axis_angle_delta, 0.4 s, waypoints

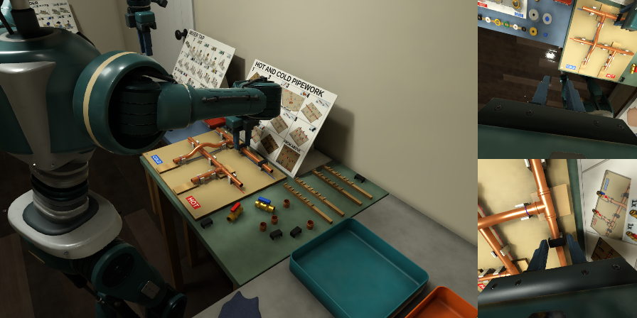R 550 -150 49, 0 0 -100, 92 -40 0, 37. L 444 151 363, 0 0 -100, -40 -92 0, 30. Base. Camera -301 -658 683, 70 43 -58, 53 -85 1

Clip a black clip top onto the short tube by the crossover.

right position: -0.5 -0.9 2.2; rotation: 0.18 -0.17 -0.97 3.2
left rotation: -0.17 0.53 -0.83 0.1
base: 0.0 0.0 0.0
